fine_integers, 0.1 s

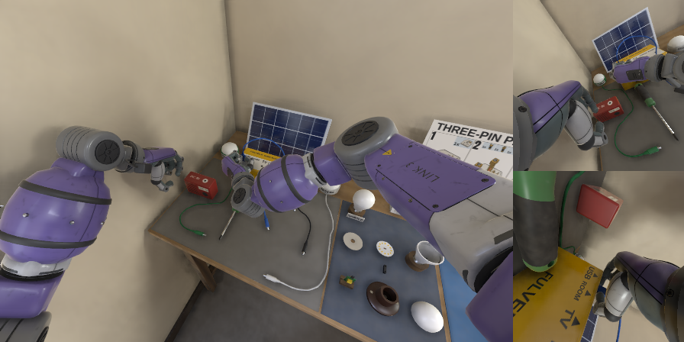R 639 -126 110, 77 -62 -15, 63 78 -1, 5, tips 13 32 106, 18 60 109, 6 45 63, -10 43 56. L 539 87 163, -4 -8 -100, -86 51 0, 11, tips 17 -29 107, 17 -65 108, 6 -43 74, -10 -40 66. Base. Camera 135 -23 575, 66 -19 -72, -28 -96 0
63930,-12631,10961,5715,16549,-5072,529,1289,3212,10645,1836,6017,10922,632,4465,6303,-1045,4301,5560,53868,8694,16341,15168,-26657,697,1076,1704,-2860,10663,1742,-6543,10766,628,-4330,7413,-988,-4040,6642,0,0,0

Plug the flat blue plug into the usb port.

63765,-12481,11263,5720,16554,-5120,826,1389,2912,10646,1836,6217,10922,629,4462,6312,-1043,4304,5554,53889,8701,16313,15167,-26654,695,1092,1709,-2778,10648,1730,-6488,10762,621,-4379,7464,-989,-4063,6624,-2,7,-1
